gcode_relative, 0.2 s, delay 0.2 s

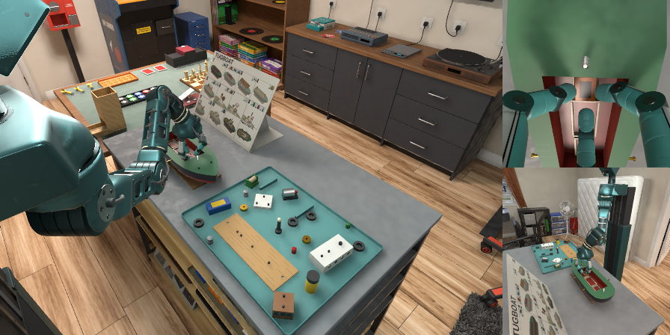R 489 382 915, 2 10 -99, -87 49 3, 24, tips 0 -21 152, 17 10 152, -18 10 152. Base. Camera 64 -465 1586, 50 60 -63, 76 -65 0

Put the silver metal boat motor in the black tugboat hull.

G91 G1 X-0.2 Y0.1 Z12.3 A0.0 B0.0 C0.0 S26.1
